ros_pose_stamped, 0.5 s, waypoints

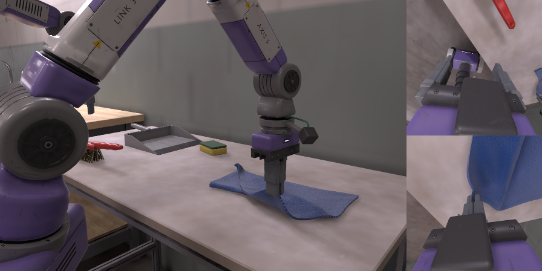R 224 -555 64, 2 -2 -100, 60 -80 3, 5. L 492 -48 199, 0 0 -100, 0 -100 0, 94. Camera -418 -394 323, 98 -2 -22, -2 -100 -1
right_pose: {position: {x: 0.2244, y: -0.5549, z: 0.0642}, orientation: {x: 0.948, y: 0.319, z: 0.005, w: 0.013}}
right_gripper: {position: 0.0054}
left_pose: {position: {x: 0.4922, y: -0.0482, z: 0.1993}, orientation: {x: 1.000, y: 0.000, z: 0.000, w: 0.000}}
left_gripper: {position: 0.0940}

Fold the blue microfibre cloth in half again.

right_pose: {position: {x: 0.2667, y: -0.6474, z: 0.0996}, orientation: {x: 0.979, y: 0.197, z: 0.020, w: 0.051}}
right_gripper: {position: 0.0004}
left_pose: {position: {x: 0.4925, y: -0.0487, z: 0.1990}, orientation: {x: 1.000, y: 0.000, z: 0.000, w: 0.000}}
